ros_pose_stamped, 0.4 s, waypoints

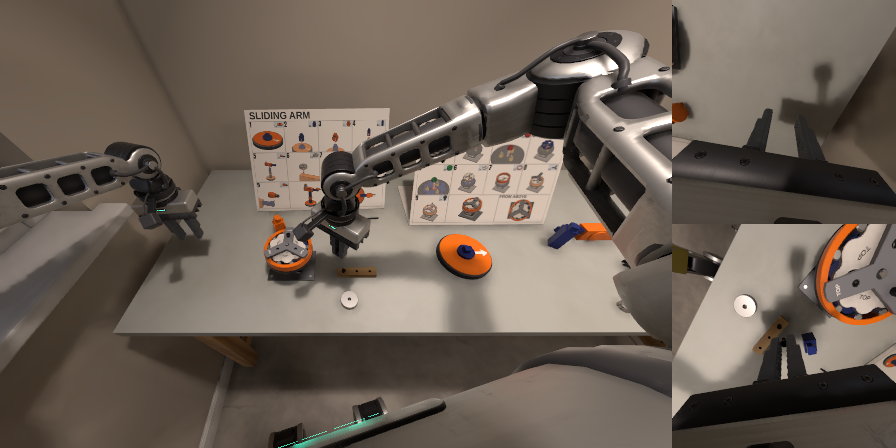R 399 -100 105, 0 -1 -100, 78 63 0, 9. L 550 250 92, 0 0 -100, 15 99 0, 32. Base. Head -14 49. Camera 116 -19 531, 64 -16 -75, -25 -97 0
right_pose: {position: {x: 0.3989, y: -0.0999, z: 0.1046}, orientation: {x: 0.430, y: 0.903, z: -0.003, w: 0.003}}
right_gripper: {position: 0.0090}
left_pose: {position: {x: 0.5504, y: 0.2498, z: 0.0922}, orientation: {x: -0.077, y: -0.997, z: -0.001, w: 0.001}}
left_gripper: {position: 0.0324}
base: {forward: 0.0000, left: 0.0000, turn_left: 0.000}
head: {pan: -0.249, tilt: 0.849}

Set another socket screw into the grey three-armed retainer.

right_pose: {position: {x: 0.4202, y: -0.0348, z: 0.1442}, orientation: {x: 0.025, y: 1.000, z: -0.002, w: 0.003}}
right_gripper: {position: 0.0000}
left_pose: {position: {x: 0.5504, y: 0.2497, z: 0.0919}, orientation: {x: -0.077, y: -0.997, z: -0.001, w: 0.001}}
